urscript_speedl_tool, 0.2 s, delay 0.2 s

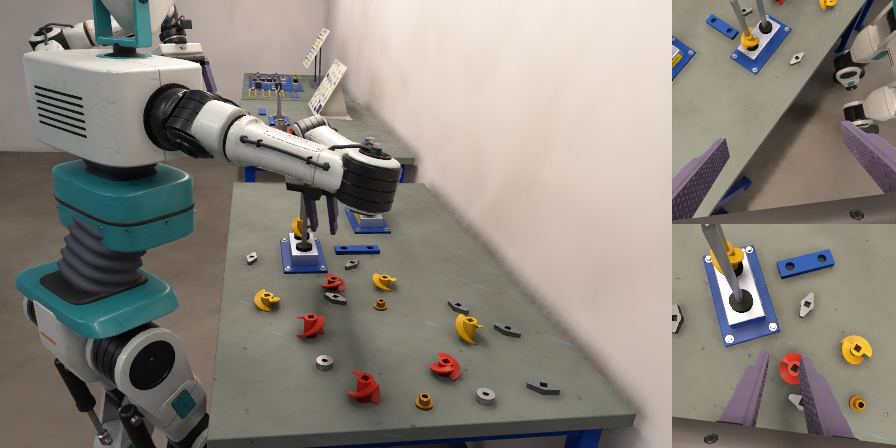R -5 473 1180, 12 91 41, 96 1 -29, 35. L -367 280 1526, 33 91 -26, -62 0 -78, 128. Base. Camera 629, 2 37 93, 100 -5 0

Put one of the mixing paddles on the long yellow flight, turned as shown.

speedl(in_tool([-0.013, 0.019, 0.044, -0.33, -0.01, 0.61]), a=5) # right
rq_move(186) # right
speedl(in_tool([0.000, 0.000, 0.000, 0.00, 0.00, 0.00]), a=5) # left
rq_move(0) # left
set_base([0.000, 0.000, 0.00])
